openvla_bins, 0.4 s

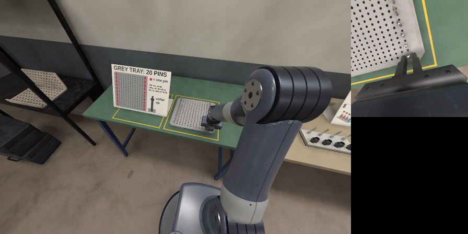R 205 70 759, 7 40 91, 97 18 -15, 16. Base. Camera 665, 0 -64 -77

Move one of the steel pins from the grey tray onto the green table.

128 128 128 128 128 128 17 128 128 128
